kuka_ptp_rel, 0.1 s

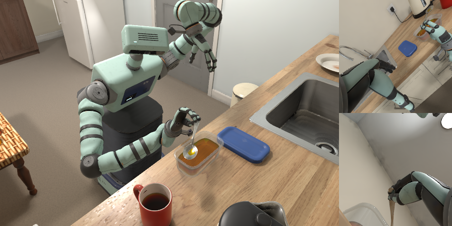R joints 76 53 -43 114 86 79 -116, 663 -149 106, 93 -14 33, -31 15 94, 0, tips 13 35 104, 20 43 105, 4 43 105. L joints 168 62 -86 100 144 -116 112, 503 66 164, 0 0 -100, -100 0 0, 81, tips 13 10 103, 18 -89 104, 3 -90 105. Torso joints 35. Camera 1048 -659 616, -56 57 -60, 71 70 0

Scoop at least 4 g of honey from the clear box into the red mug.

R: PTP_REL {A1 -1.87, A2 5.21, A3 1.37, A4 1.58, A5 1.62, A6 -0.90, A7 6.55}
R: GRIP(0.1)
L: PTP_REL {A1 0.00, A2 0.05, A3 0.00, A4 0.03, A5 0.00, A6 0.00, A7 0.00}
